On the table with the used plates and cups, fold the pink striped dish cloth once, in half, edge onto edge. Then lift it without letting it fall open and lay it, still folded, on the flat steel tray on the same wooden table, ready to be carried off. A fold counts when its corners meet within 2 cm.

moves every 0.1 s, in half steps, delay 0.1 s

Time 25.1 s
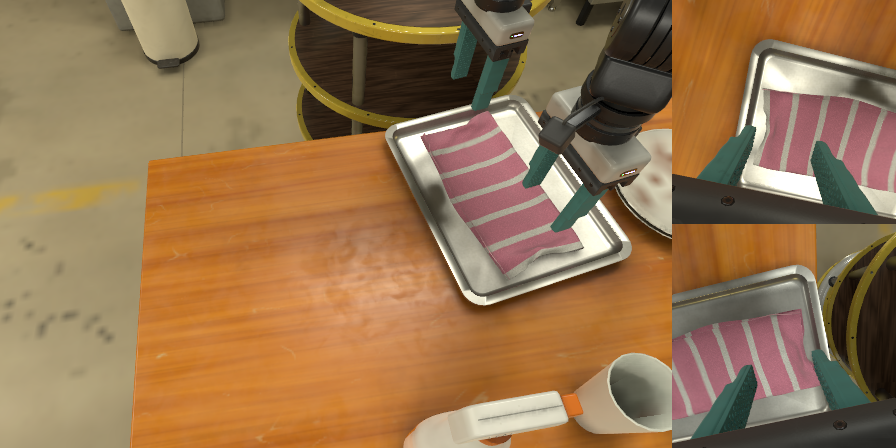C560 R550631383500600500469500595059e526493433 L567630331500600500469500595060e597521404

done
